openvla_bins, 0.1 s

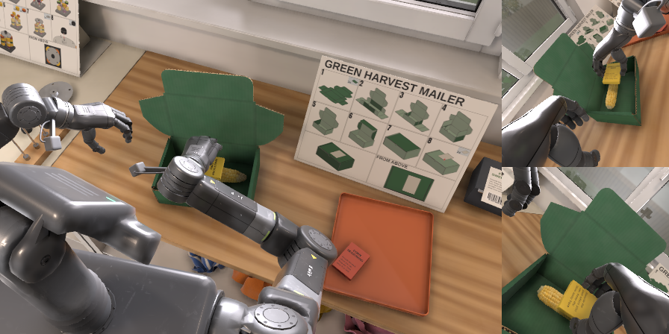R -124 -9 1017, 7 34 94, 14 -93 33, 49, tips 16 13 125, 21 77 125, 4 77 125, -13 76 121, -28 90 109. L -331 -58 990, 11 52 85, -87 46 -18, 50, tips 15 -14 124, 21 -80 126, 4 -79 125, -13 -80 121, -28 -82 110. Base. Camera 1728, -3 -56 -83

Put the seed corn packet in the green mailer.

128 128 128 128 128 128 91 128 128 128 128 128 128 128 128 128 128 128 128 128 128 128 128 128 128 128 128 128 134 128 128 128 128 128 128 128 128 128 128 128 128 128 128 128 128 128 128
